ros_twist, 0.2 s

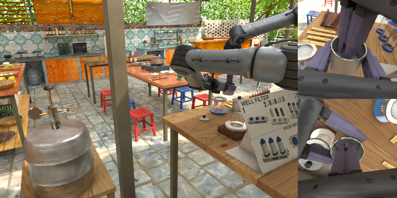R 580 -78 1047, 0 0 -100, 77 -64 0, 5. L 581 -78 1031, 9 -96 -26, -100 -9 0, 60. Base. Camera -286 798 1354, 87 -38 -32, -41 -91 -3

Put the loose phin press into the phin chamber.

right_twist: {linear: {x: 0.000, y: 0.000, z: -0.008}, angular: {x: 0.00, y: 0.00, z: 0.00}}
right_gripper: {position: 0.000}
left_twist: {linear: {x: 0.002, y: -0.003, z: 0.004}, angular: {x: 0.00, y: 0.00, z: 0.00}}
left_gripper: {position: 0.051}
cmd_vel: {linear: {x: 0.000, y: 0.000}, angular: {z: 0.00}}
